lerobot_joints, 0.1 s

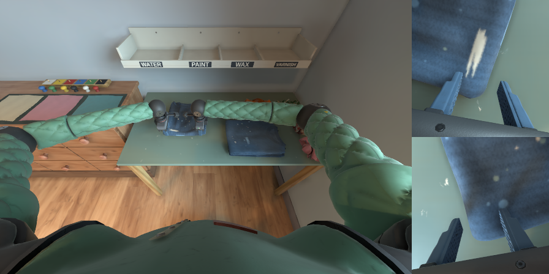R joints 68 25 -91 102 60 -82 -11, 715 37 806, 14 0 -99, 99 0 14, 53. L joints 61 53 -83 111 61 -77 -30, 711 250 809, 14 -1 -99, -99 0 -14, 50. Torso joints 729. Base. Head 0 52. Camera 140 3 1480, 61 0 -79, 0 -100 0
{"right_j1.pos": 67.7, "right_j2.pos": 25.4, "right_j3.pos": -91.0, "right_j4.pos": 101.5, "right_j5.pos": 59.7, "right_j6.pos": -82.0, "right_j7.pos": -11.5, "right_grip.pos": 48, "left_j1.pos": 61.4, "left_j2.pos": 52.6, "left_j3.pos": -83.0, "left_j4.pos": 110.6, "left_j5.pos": 60.8, "left_j6.pos": -76.8, "left_j7.pos": -30.0, "left_grip.pos": 45, "t1.pos": 728.9, "forward.pos": 0.0, "left.pos": 0.0, "turn_left.pos": 0.0, "pan.pos": 0.0, "tilt.pos": 51.9}

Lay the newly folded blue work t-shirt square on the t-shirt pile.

{"right_j1.pos": 67.6, "right_j2.pos": 25.4, "right_j3.pos": -91.1, "right_j4.pos": 101.4, "right_j5.pos": 59.7, "right_j6.pos": -81.9, "right_j7.pos": -11.5, "right_grip.pos": 45, "left_j1.pos": 61.3, "left_j2.pos": 52.6, "left_j3.pos": -83.0, "left_j4.pos": 110.5, "left_j5.pos": 60.7, "left_j6.pos": -76.7, "left_j7.pos": -30.0, "left_grip.pos": 46, "t1.pos": 728.9, "forward.pos": 0.0, "left.pos": 0.0, "turn_left.pos": 0.0, "pan.pos": 0.0, "tilt.pos": 51.9}
